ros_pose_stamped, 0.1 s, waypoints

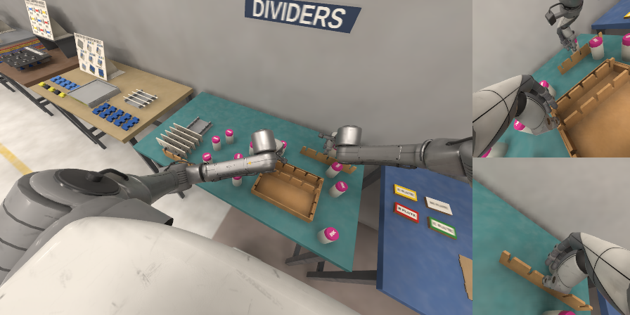R 791 -185 95, 0 0 -100, 99 -12 0, 21, tips 15 32 134, 26 69 136, 7 69 136, -11 44 71. L 585 48 134, -1 -2 -100, -97 23 1, 16, tips 16 -34 134, 26 -67 135, 7 -66 135, -11 -43 71. Base. Camera 124 30 735, 54 24 -81, 41 -91 0
right_pose: {position: {x: 0.7907, y: -0.1854, z: 0.0950}, orientation: {x: 0.750, y: 0.661, z: 0.002, w: 0.001}}
right_gripper: {position: 0.0213}
right_thumb: {thumb_x: 0.0154, thumb_y: 0.0317, thumb_z: 0.1342}
right_index: {index_x: 0.0258, index_y: 0.0693, index_z: 0.1356}
right_middle: {middle_x: 0.0072, middle_y: 0.0691, middle_z: 0.1356}
right_ring: {ring_x: -0.0106, ring_y: 0.0438, ring_z: 0.0713}
left_pose: {position: {x: 0.5853, y: 0.0478, z: 0.1339}, orientation: {x: 0.622, y: -0.783, z: 0.004, w: 0.012}}
left_gripper: {position: 0.0158}
left_thumb: {thumb_x: 0.0159, thumb_y: -0.0345, thumb_z: 0.1341}
left_index: {index_x: 0.0255, index_y: -0.0665, index_z: 0.1353}
left_middle: {middle_x: 0.0068, middle_y: -0.0665, middle_z: 0.1349}
left_ring: {ring_x: -0.0107, ring_y: -0.0433, ring_z: 0.0714}
base: {forward: 0.0000, left: 0.0000, turn_left: 0.000}

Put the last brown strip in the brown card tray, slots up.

right_pose: {position: {x: 0.7908, y: -0.1863, z: 0.0945}, orientation: {x: 0.749, y: 0.663, z: 0.001, w: -0.003}}
right_gripper: {position: 0.0214}
right_thumb: {thumb_x: 0.0149, thumb_y: 0.0317, thumb_z: 0.1341}
right_index: {index_x: 0.0257, index_y: 0.0694, index_z: 0.1356}
right_middle: {middle_x: 0.0072, middle_y: 0.0692, middle_z: 0.1355}
right_ring: {ring_x: -0.0114, ring_y: 0.0435, ring_z: 0.0715}
left_pose: {position: {x: 0.5883, y: 0.0808, z: 0.1391}, orientation: {x: 0.622, y: -0.783, z: -0.001, w: 0.016}}
left_gripper: {position: 0.0165}
left_thumb: {thumb_x: 0.0161, thumb_y: -0.0336, thumb_z: 0.1342}
left_middle: {middle_x: 0.0068, middle_y: -0.0664, middle_z: 0.1349}
left_ring: {ring_x: -0.0107, ring_y: -0.0432, ring_z: 0.0707}
base: {forward: -0.0004, left: 0.0007, turn_left: 0.000}
